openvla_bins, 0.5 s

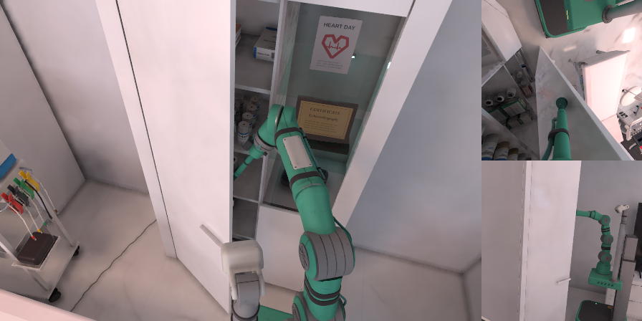R -42 79 1135, -51 62 60, -32 50 -80, 40. Camera 1995, 3 -68 -73

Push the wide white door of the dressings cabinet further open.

67 153 79 166 98 89 255
